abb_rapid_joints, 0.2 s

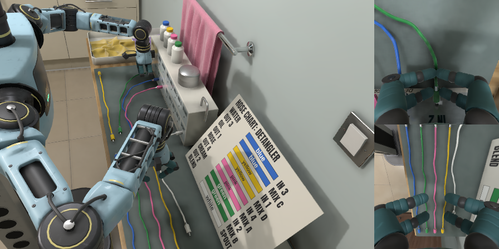R joints 77 76 -79 131 86 -91 55, 363 -261 907, 0 0 -100, 100 0 0, 24, tips 19 -20 109, 19 20 109, -19 20 109, -19 -20 109. L joints 48 61 -54 94 70 -88 -65, 489 346 820, 4 0 -100, 5 100 0, 0, tips 19 6 110, 19 -8 110, -19 -12 109, -19 12 109. Torso joints 655. Base. Camera 224 -723 1590, 31 65 -69, 93 -34 10
T_ROB_R: MoveAbsJ [76.8,75.7,-79.2,131.4,86.0,-90.6,55.4], vmax, fine, tool0;
T_ROB_R: g_MoveTo 24.0;
T_ROB_R: Set_thumb [18.6,-20.0,109.0];
T_ROB_R: Set_index [18.6,20.3,109.3];
T_ROB_R: Set_middle [-18.6,20.3,108.9];
T_ROB_R: Set_ring [-18.6,-20.3,109.3];
T_ROB_L: MoveAbsJ [48.4,60.5,-54.1,94.2,69.9,-87.5,-65.5], vmax, fine, tool0;
T_ROB_L: g_MoveTo 0.0;
T_ROB_L: Set_thumb [18.6,5.8,110.1];
T_ROB_L: Set_index [18.6,-7.9,110.2];
T_ROB_L: Set_middle [-18.6,-12.4,108.7];
T_ROB_L: Set_ring [-18.6,11.6,108.6];
Set_torso [655.1];
Set_base [0.0,0.0,0.0];

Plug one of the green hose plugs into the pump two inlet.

T_ROB_R: Set_thumb [18.6,-20.4,109.0];
T_ROB_R: Set_index [18.6,20.8,108.8];
T_ROB_R: Set_middle [-18.6,20.6,108.8];
T_ROB_R: Set_ring [-18.6,-20.9,108.6];
T_ROB_L: MoveAbsJ [48.8,59.8,-54.2,93.2,69.6,-87.7,-65.9], vmax, fine, tool0;
T_ROB_L: Set_thumb [18.6,-0.1,105.3];
T_ROB_L: Set_index [18.6,0.9,104.3];
T_ROB_L: Set_middle [-18.6,-5.8,104.8];
T_ROB_L: Set_ring [-18.6,5.1,104.6];
Set_base [0.2,0.0,0.0];
